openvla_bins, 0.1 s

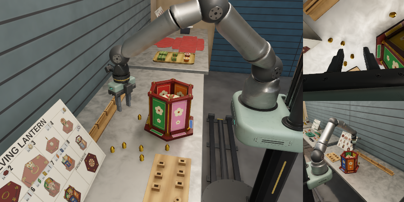R -117 21 970, 1 86 52, 65 -40 65, 42. Base. Camera 1514, 0 -86 -52

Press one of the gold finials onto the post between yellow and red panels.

121 146 125 128 104 113 98 128 128 128
